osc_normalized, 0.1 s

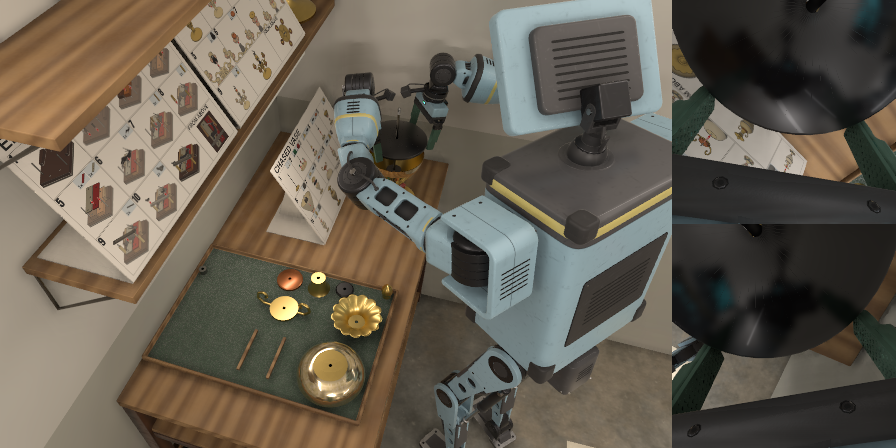R 545 -61 256, 4 18 -98, 97 -22 0, 110. L 581 94 256, -5 -18 -98, -97 22 0, 110. Base. Camera -424 819 1274, 58 -35 -74, -52 -85 -1

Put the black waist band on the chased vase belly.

[0.000, 0.000, -0.017, 0.000, 0.000, 0.000, -0.99, 0.000, 0.000, -0.017, 0.000, 0.000, 0.000, -0.99, 0.000, 0.000, 0.000]
